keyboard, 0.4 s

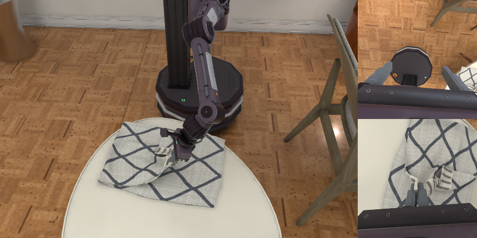R -60 991 765, -42 90 9, -11 -15 98, 3. L 444 614 1433, 0 100 0, -11 0 -99, 110. Camera 1489, -2 71 70, 100 3 0

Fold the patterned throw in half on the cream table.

R> d52 f29 s43 q15 j6 x2
